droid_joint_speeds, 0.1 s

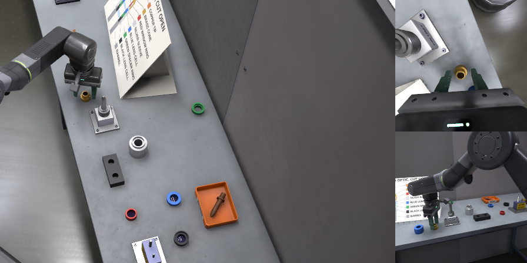R joints -52 55 49 0 77 -24, 523 477 28, 0 -1 -100, -97 26 0, 48. Torso joints 334. Camera 510 -647 1582, 19 51 -84, 98 -18 12

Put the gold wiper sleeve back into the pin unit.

[0.00, 0.03, 0.02, 0.00, -0.04, 0.00, 0.56, 0.000]
